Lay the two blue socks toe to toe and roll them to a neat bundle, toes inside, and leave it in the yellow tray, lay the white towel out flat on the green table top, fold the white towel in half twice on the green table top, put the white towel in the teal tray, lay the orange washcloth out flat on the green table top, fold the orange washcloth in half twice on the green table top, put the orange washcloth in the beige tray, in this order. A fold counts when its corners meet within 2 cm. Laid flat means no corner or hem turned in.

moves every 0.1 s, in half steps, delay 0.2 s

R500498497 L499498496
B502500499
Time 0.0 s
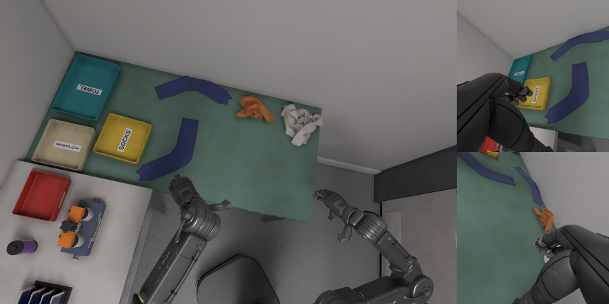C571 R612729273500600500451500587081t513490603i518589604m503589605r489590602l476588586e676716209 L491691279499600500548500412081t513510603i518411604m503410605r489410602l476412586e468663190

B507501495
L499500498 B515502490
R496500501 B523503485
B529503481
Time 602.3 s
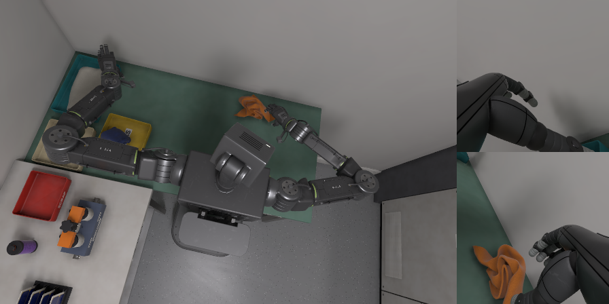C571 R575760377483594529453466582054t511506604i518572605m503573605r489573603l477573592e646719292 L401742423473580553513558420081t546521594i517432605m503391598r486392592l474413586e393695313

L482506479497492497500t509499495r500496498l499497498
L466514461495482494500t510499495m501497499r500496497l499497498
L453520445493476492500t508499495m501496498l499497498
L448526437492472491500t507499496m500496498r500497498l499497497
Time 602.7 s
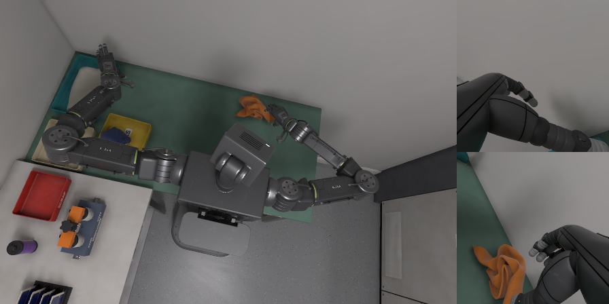C571 R575760377483594529453466582054t511506604i518572605m503573605r489573603l477573592e646719292 L400743422472581552515557420081t557520589i517432605m503385596r486387589l472409584e393695313

L447530435492472491500t507500494m500497498l499497497
L449532438492472491500t506499496m500497498l499497497
L451534440492470491500t506499495m500497498
L450536442492470491500t505499496
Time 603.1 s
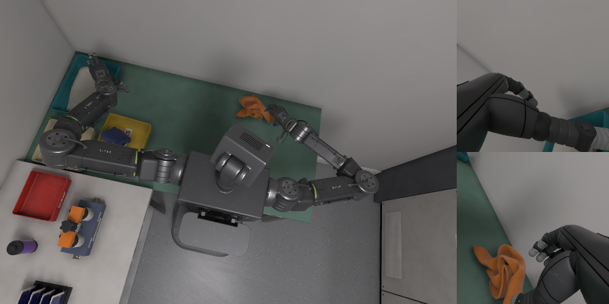C571 R575760376483594529453466582054t511506604i518572605m503573605r489573603l477573592e646719292 L391747413470584545530553421081t567518583i517432605m504381594r486383587l472407582e394690309

L455536444492470491500t506499495m500498499
L457536447493470492500t505499497m500498499l499497497
L460536447495472491500t505498496
L463536448496476493500t506498494
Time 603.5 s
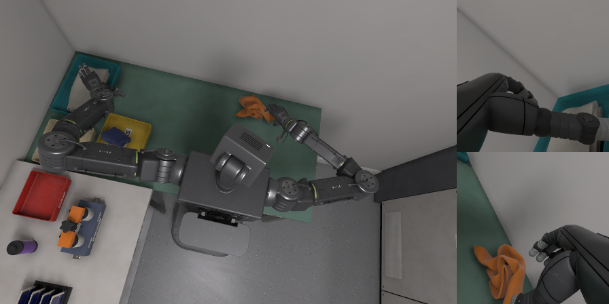C571 R575760377483594529453466582054t511506604i518572605m503573605r489573603l477573592e646719292 L383753404467587536545548425081t575517577i517432605m504378592r486383587l472406582e394688306

L464538449496478493500t507500491
L465542451496478493500l499497497
L464544452498478491500t504499495
L467546452498478491500t504498496
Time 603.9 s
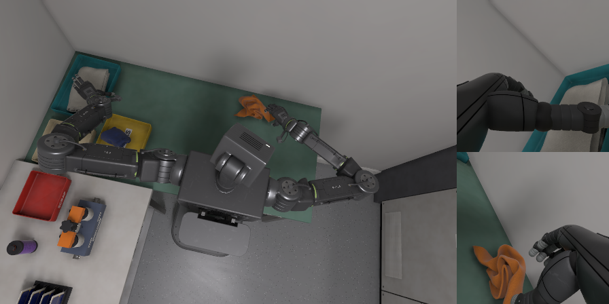C571 R575760376483594529453466582054t511506604i518572605m503573605r489573603l477573592e646719292 L377760396467590530557544431081t582513571i517432605m504377591r486383587l471406581e394688304

L468546454498478491500t504498496
L471548457498478491500t504498495l499497497
L473548460498480491500t505497492
L476548460499480493500t506497491
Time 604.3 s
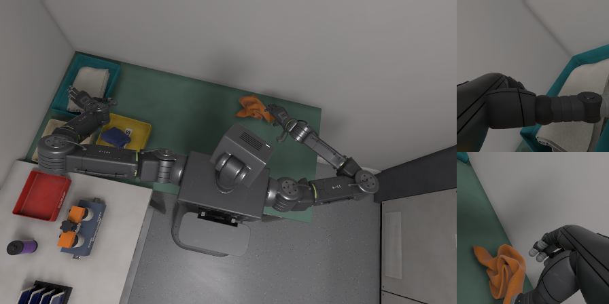C571 R575760376483594529453466582054t511506604i518572605m503573605r489573603l477573592e646719292 L371767388468591525567540438081t587510566i517432605m504377591r486383587l471405581e394689304

L479548460498478494500
L482546463498480494500t503498495l499497497
L488534474498486494500t504497491
Lt504497491
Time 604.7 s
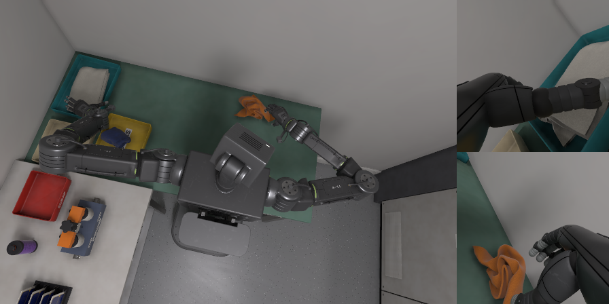C571 R575760376483594529453466582054t511506604i518572605m503573605r489573603l477573592e646719292 L367775382469593521575537446081t594506557i517432605m504377591r486383587l471404580e393691305

L498506491l499497497
L500502494500498500500t502498495l499497497
Lt502498495l499497497
Lt502497495l499497497
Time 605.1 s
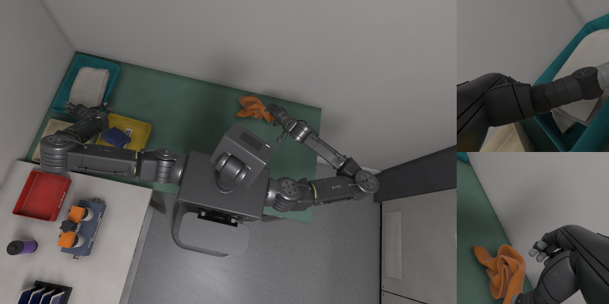C571 R575760377483594529453466582054t511506604i518572605m503573605r489573603l477573592e646719292 L366779380471594519579535449081t598503548i517432605m504377591r486383587l470402578e393693306

L502500499t502497495l499497497
L500516500l499497497
L498532501
L498544501
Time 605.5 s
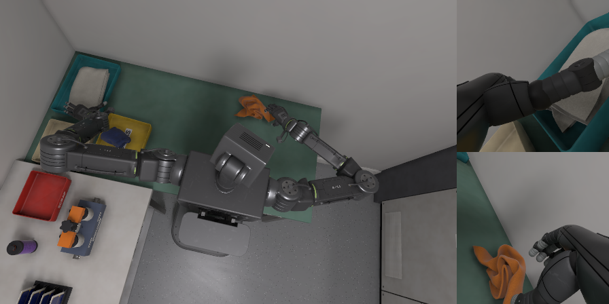C571 R575760377483594529453466582054t511506604i518572605m503573605r489573603l477573592e646719292 L366779380470594519579535449081t600500542i517432605m504377591r486383587l469399574e393693306

L498544501
L498542501
L499538498
L500534497
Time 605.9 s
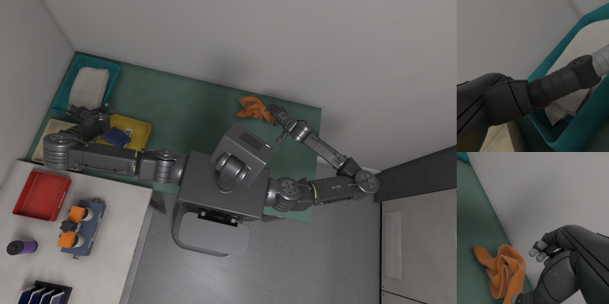C571 R575760377483594529453466582054t511506604i518572605m503573605r489573603l477573592e646719292 L366786380470594519579535449081t601499540i517432605m504377591r486383587l469397573e392697309

L500528497
L500524497
L500522497
L502518499
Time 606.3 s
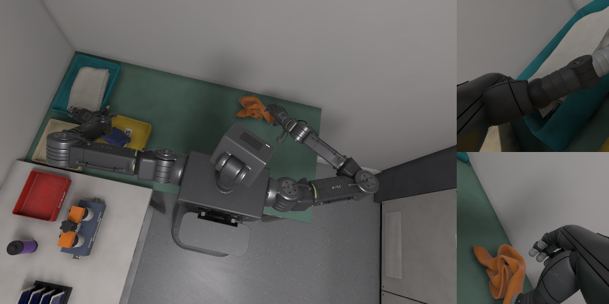C571 R575760377483594529453466582054t511506604i518572605m503573605r489573603l477573592e646719292 L365792380470594518579535449081t601499540i517432605m504377591r486383587l469397573e392700312

L502514499
L502510499
L502508499
hold
